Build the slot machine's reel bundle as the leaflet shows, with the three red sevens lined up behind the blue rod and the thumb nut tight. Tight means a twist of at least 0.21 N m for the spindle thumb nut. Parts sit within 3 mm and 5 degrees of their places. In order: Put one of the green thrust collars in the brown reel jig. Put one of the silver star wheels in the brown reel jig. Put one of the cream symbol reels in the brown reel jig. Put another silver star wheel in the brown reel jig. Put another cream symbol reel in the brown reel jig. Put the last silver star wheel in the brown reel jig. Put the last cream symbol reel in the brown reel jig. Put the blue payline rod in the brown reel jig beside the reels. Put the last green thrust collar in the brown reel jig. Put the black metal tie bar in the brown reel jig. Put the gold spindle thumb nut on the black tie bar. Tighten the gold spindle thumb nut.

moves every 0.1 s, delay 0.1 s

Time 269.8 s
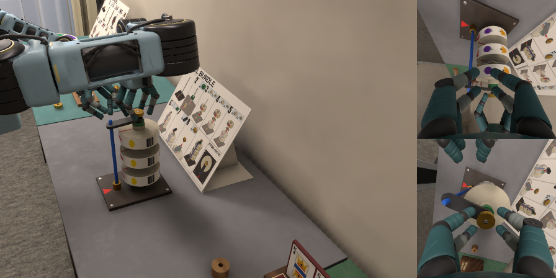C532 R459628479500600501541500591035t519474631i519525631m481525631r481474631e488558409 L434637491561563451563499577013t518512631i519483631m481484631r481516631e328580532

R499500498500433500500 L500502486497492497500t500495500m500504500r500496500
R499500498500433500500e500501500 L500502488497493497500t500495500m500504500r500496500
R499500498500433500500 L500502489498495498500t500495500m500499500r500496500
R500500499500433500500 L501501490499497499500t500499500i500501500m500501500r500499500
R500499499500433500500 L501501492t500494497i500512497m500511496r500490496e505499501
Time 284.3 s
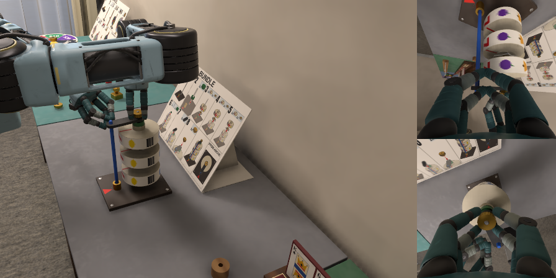C532 R459629478501600499515499401013t519485631i519514631m481515631r481486631e489561409 L437637478568558456554500584000t519502630i519493631m481495631r481505631e332584531

Ri500496500m500496500r500503500
Rt500505498i500495498m500495498r500507498
Rt500509496i500487495m500487495r500514494
Rt500510495i500485493m500485493r500516492
Rt500508496i500487494m500487494r500514493
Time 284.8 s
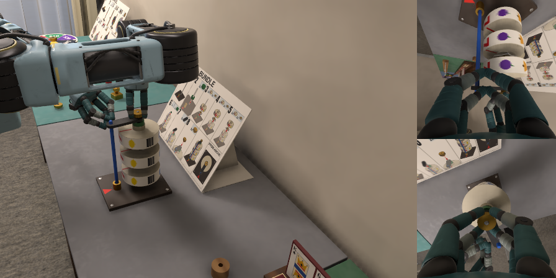C532 R459629478500600499515499401004t519490630i519511630m481512630r481489630e489562409 L437637478568558456554500584000t519502630i519493631m481495631r481505631e332584531

R500499498501504500500t500505497i500490495m500489495r500511494
R500499499501511500500t499503499i500493497m500492496r500509496
R499499499500521499500t499503499i500492496m500490496r500511495
R499499499500529499500t499505498i500490495m500488494r500513494e499497501
R499499499500534500500r500514494 Le501501501
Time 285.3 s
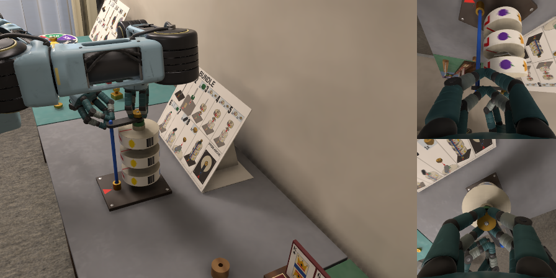C532 R459629478501600499494499400002t519492629i519509629m481512630r481488630e489561409 L437637478568558456554500584000t519502630i519493631m481495631r481505631e332584531

R499499499500537500500
R499499499500534500500t500507497i500487494m500485493r500516493
R499499499500527500500t500508496i500485492m500483492r500518491
R499499500500518500500t499509496i500484492m500482491r500519490
R499499500500510500500t499507497i500485492r500519491
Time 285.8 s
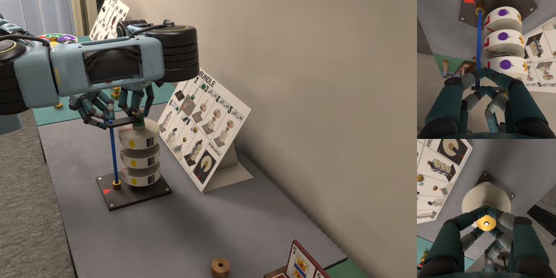C532 R459629478500600499451499413000t520494628i519509629m481511629r481489630e489561409 L437637478568558456554500584000t519502630i519493631m481495631r481505631e332584532

Rt499507497
Rt499506497m500483492r500518491
Ri500486493m500484493r500517492
Rt499505497i500487493m500485493r500516492
R500499500500501500500t499504498i500488494m500486494r500515493
R500499500500507500500
R500499500500515500500
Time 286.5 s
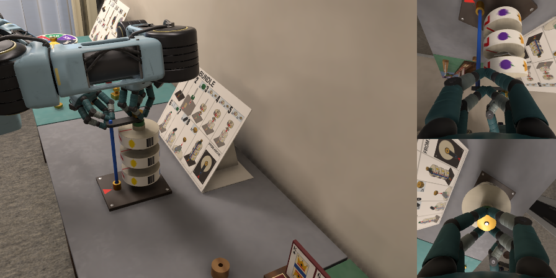C532 R459629478500600499446499416000t520494628i519509629m481511630r481490630e489561409 L437637478568558456554500584000t519502630i519493631m481495631r481505631e332584532

R499499500500525500500
R500499500500532499500
R500499500500536499500
R499499500500536500500
R500499500500531500500e499498502
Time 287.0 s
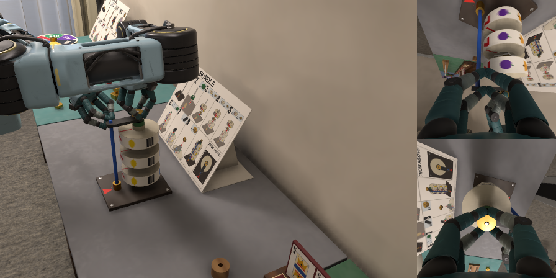C532 R459629478500600499414499448000t520494628i519509629m481511630r481490630e489561409 L437637478568558456554500584000t519502630i519493631m481495631r481505631e332584532

R500499500500523500500
R500499500500514499500
hold
hold
R500499500500500500500
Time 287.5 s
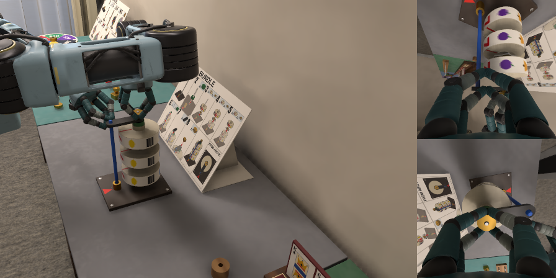C532 R459629478500600499405499468000t520494628i519509629m481511630r481490630e489561409 L437637478568558456554500584000t519502630i519493631m481495631r481505631e332584532

hold
hold
R500499500500507500500
R500499500500516500500
R500499500500526500500
R500499500500532500500
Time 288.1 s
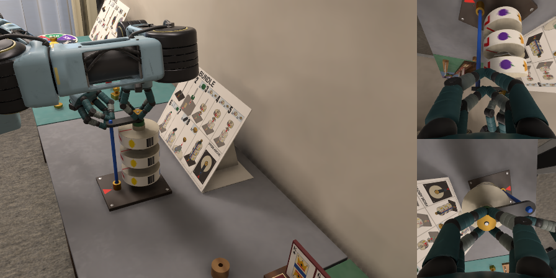C532 R459629478499600499401499483000t520494628i519509629m481511630r481490630e489561409 L437637478568558456554500584000t519502630i519493631m481495631r481505631e332584532

R500498500500536500500e499496501
R500498500500536499500
R499498500500531499500
R500498500500523500500
R500499500500514500500
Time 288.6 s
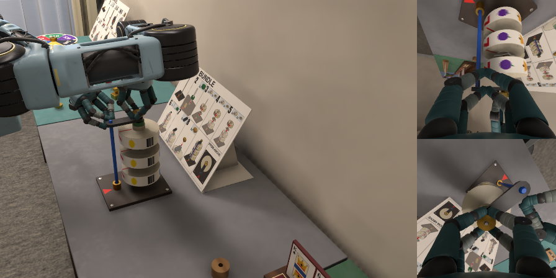C532 R459629478499600499405500531000t520494628i519509629m481511630r481490630e488560409 L437637478568558456554500584000t519502630i519493631m481495631r481505631e332585532

hold
hold
hold
hold
R500499500500507500500
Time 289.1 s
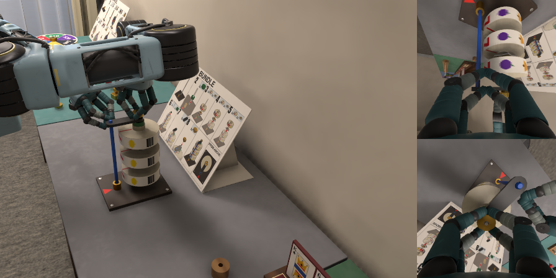C532 R459629478499600499407500536000t520494628i519509629m481511630r481490630e488560409 L437637478568558456554500584000t519502630i519493631m481495631r481505631e332585532

R500499500500516500500
R500499500500526500500
R500499500500532500500
R501499500500536500500
R501499500500536500500
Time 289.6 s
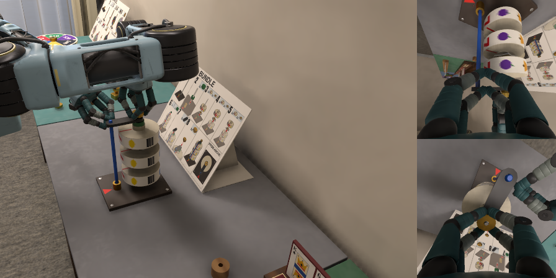C532 R458629478499600499426500568000t520494628i519509629m481510629r481490630e488561409 L437637478568558456554500584000t519502630i519493631m481495631r481505631e332585532

R501499500500531500500e500497500
R501499500500523500500
R501499500500514500500
hold
hold
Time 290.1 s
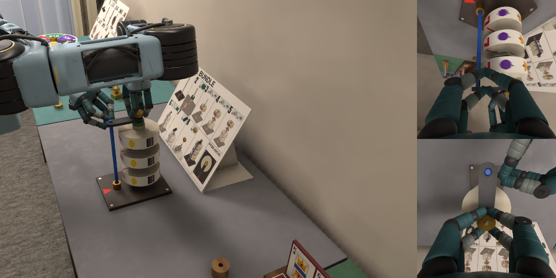C532 R458629478499600500452500588000t520493628i519509629m481510629r481490630e488560409 L437637478568558456554500584000t519502630i519493631m481495631r481505631e332584532

hold
hold
R501499500501507500500
R501499500501514500500
R501499500500522500500
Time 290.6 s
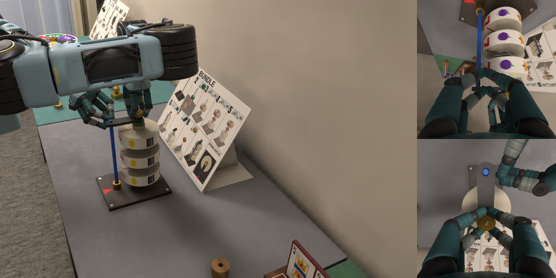C532 R459629478499600500461499592000t520493628i519508629m481510629r481490630e488560409 L437637478568558456554500584000t519502630i519493631m481495631r481505631e332584532

R501499500500527500500
R501499500500531500500
R501499500500531500500
R501499500500527500500t499507497i500487494m500485493r500517492e499496501
R501499500500522500500
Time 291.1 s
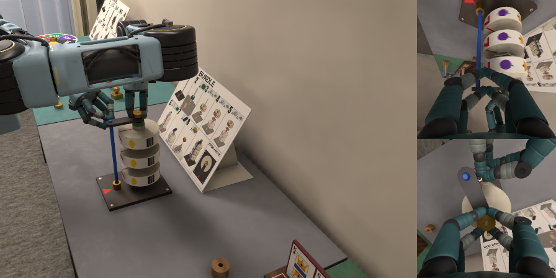C532 R459629479499600500502500600000t519492629i519508628m481509629r481491630e488560409 L437637478568558456554500584000t519502630i519493631m481495631r481505631e332584532

R501499500501514500500
hold
Rt499508497i500489495m500488494r500514493
Rt499507497i500490495
Rm500489495r500513494
Rt499507497i500491495m500490495r500512494
R501499499500503500500t499506498i500492496m500490496r500512495
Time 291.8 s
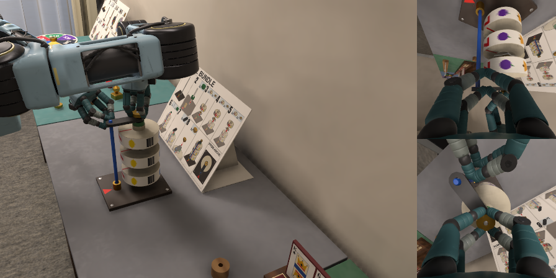C532 R459629479499600501511499599000t519491629i519507629m481509629r481491630e488560409 L437637478568558456554500584000t519502630i519493631m481495631r481505631e332585532

R501499499500508500500m500491496
R501499499500513500500r500511495
R501500499500517499500i500493497
R501500499500519499500t499506498m500492496r500509496
R501500499500519500500t499505498i500494498m500493497
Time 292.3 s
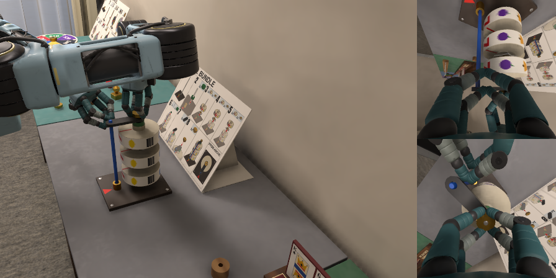C532 R459629479499600501528499596001t519491630i519507629m481509629r481492630e488560409 L437637478568558456554500584000t519502630i519493631m481495631r481505631e332585532

R501500500500516500500i500495498r500507497
R501500499500512500500i500496498m500493497r500506497
R501500499500508500500m500494498r500505498
Rm500494497
Rm500493497r500506497
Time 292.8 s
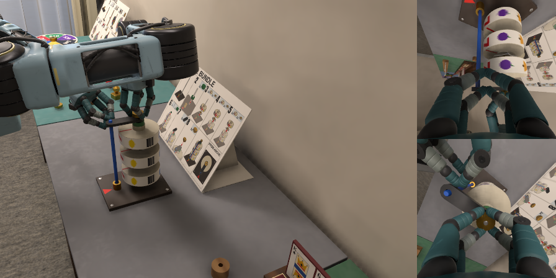C532 R459629479499600501543500590001t519489630i519507629m481510630r481492630e488560409 L437637478568558456554500584000t519502630i519493631m481495631r481505631e332585532

hold
hold
R500499499500505499500t499507497i500496498m500492496
R500499499500509499500
R500499499500512500500
R500499499500512500500t500508497i500495498m500490496r500507497
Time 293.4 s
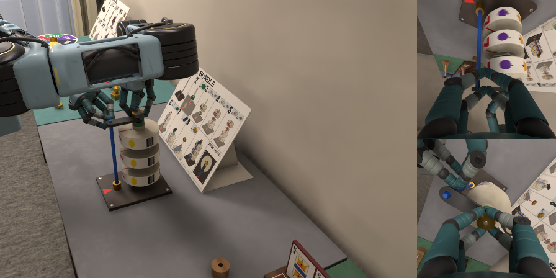C532 R459629479499600500550500587001t519489630i519507628m481510629r481492629e488560409 L437637478568558456554500584000t519502630i519493631m481495631r481505631e332585532

R500499499501512500500t500509496i500494497m500489495r500508496
R500499499501510500500i500492496r500510495
R500499499500508500500t499507497i500493497r500510496
R500499499500506500500i500494497m500490496r500509496
Rt499506498
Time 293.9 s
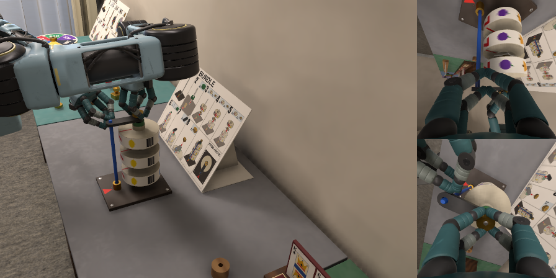C532 R459629479500600501560500580000t520491629i519506628m481510629r481493629e488560409 L437637478568558456554500584000t519502630i519493631m481495631r481505631e331584532

Rr500508496
Ri500495498m500491496
Rt499505498i500496498m500491497r500507497
Rm500492497r500506497
Rt499504499i500497499m500493498r500505498
Ri500498499
Rm500494498r500504498
Rt499502499i500501500m500496498r500502499
R499498499t499494500i500509501m500504500r500493500
Rt499485501i500519503m500514501r500483502
Rt499483501i500522503m500517501r500480502
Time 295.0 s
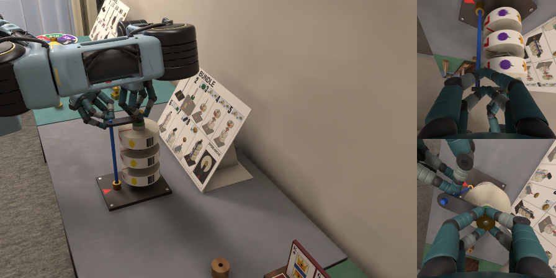C532 R459629479499600501561500579018t519482631i519516630m481517630r481485630e488560409 L437637478568558456554500584000t519502630i519493631m481495631r481505631e332584532

Rt499484501i500519502r500480502
Rt500493500i500509500r500489500
Rt500498500m500503500r500496500
hold
Rr500501500
R501499498
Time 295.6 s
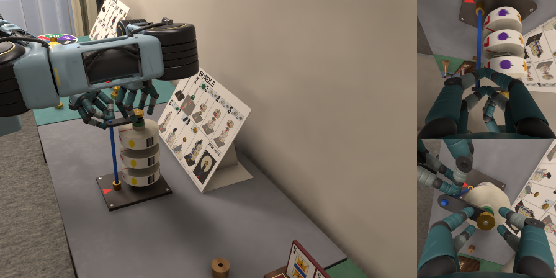C532 R459629479499600501562500579040t519472631i519528631m481528631r481472631e488560409 L437637478568558456554500584000t519502630i519493631m481495631r481505631e332585532

R501498499
hold
R500498499
hold
R500499498
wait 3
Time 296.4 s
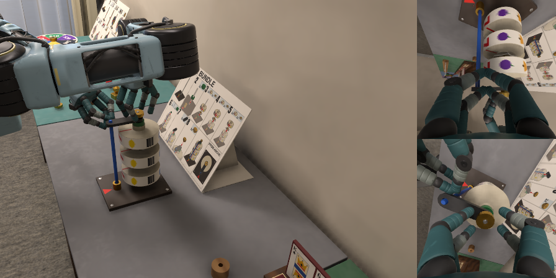C532 R459628479499600501562500579040t519472631i519528631m481528631r481472631e488560409 L437637478568558456554500584000t519502630i519493631m481495631r481505631e332585532

hold
hold
hold
R499500498
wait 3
R500497498500499500500 L499499499
R500494498500498500500
R500490499500496500500 L498499500
R500488499500494500500 L497499501
R500486499500493500500e499491500 L497499502500501500500
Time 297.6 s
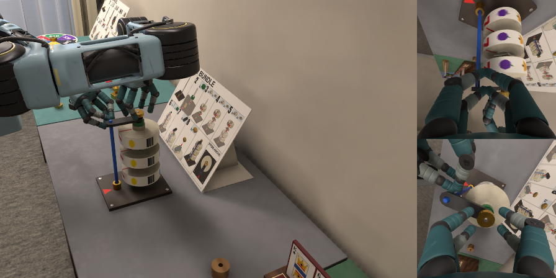C532 R459626479499600501559500581040t519472631i519528631m481528631r481472631e489559408 L437637478568558456554500584000t519502630i519493631m481495631r481505631e331584532

R500485498500492500500 L497499502
R496483497500491500500 L497500502
R493483495500489500500 L497500501501501501500
R489486494500485500500 L497499501
R487490492500482500500 L497499501501502501500
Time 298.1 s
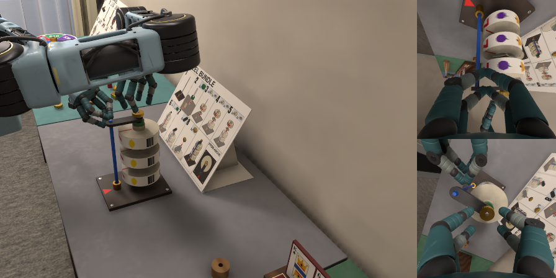C532 R457619478499600501545499589040t519472631i519528631m481528631r481472631e488555408 L436637480567559455555500583000t519502630i519493631m481495631r481505631e330583532

R486494491500480500500 L497499502
R485495490500479500500 L496499503
R484496490500478500500 L495499504500502500500
R483497489500478500500 L494498505501502501500
R482497489500478500500 L493498506501503501500
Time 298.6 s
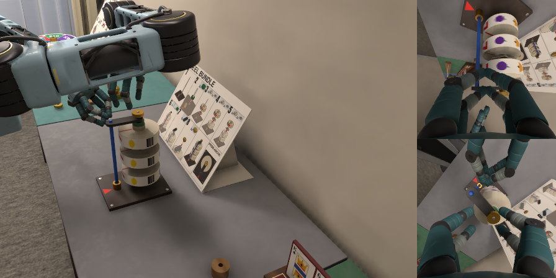C532 R451617475499600501518499598040t519472631i519528631m481528631r481472631e488555408 L434636481566559454557500582000t519502630i519493631m481495631r481505631e328581532

R481497487500478500500e499496502 L492498507501503501500
R481497487500477500500 L491499509501504502500
R480498487500477500500 L490499510501504502500
R480498487499478500500 L489498511501505502500
R480498487499478500500 L488497512502505502500
